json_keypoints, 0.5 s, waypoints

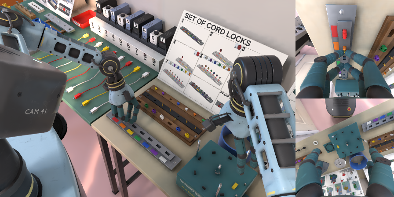R 471 56 249, 0 0 -100, 0 100 0, 112, tips 19 -66 131, 19 66 131, -19 66 131, -19 -66 131. L 324 385 50, 13 -32 -94, 93 37 0, 1, tips 19 8 131, 19 -9 131, -19 -7 131, -19 5 131. Base. Camera 158 -196 791, 26 63 -73, 92 -40 -2
{"right": {"points": [471.6, 55.8, 368.6, 471.3, -10.3, 248.7, 471.4, 121.4, 248.5], "thumb": [18.6, -65.8, 131.2], "index": [18.6, 65.7, 131.2], "middle": [-18.6, 65.7, 131.2], "ring": [-18.6, -65.7, 131.2]}, "left": {"points": [308.5, 422.5, 162.4, 333.4, 388.5, 49.6, 313.8, 380.6, 49.6], "thumb": [18.6, 8.4, 130.6], "index": [18.6, -8.9, 131.2], "middle": [-18.6, -7.2, 130.7], "ring": [-18.6, 5.5, 130.6]}, "base": [0.0, 0.0, 0.000]}

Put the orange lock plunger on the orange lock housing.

{"right": {"points": [471.5, 56.0, 368.7, 471.2, -10.1, 248.8, 471.3, 121.6, 248.5]}, "left": {"points": [308.5, 422.5, 162.3, 338.4, 390.5, 49.5, 309.1, 378.6, 49.5], "thumb": [18.3, 13.9, 130.7], "index": [18.6, -13.4, 131.2], "middle": [-18.6, -12.8, 130.7], "ring": [-18.6, 13.3, 130.5]}, "base": [-0.1, 0.0, 0.000]}
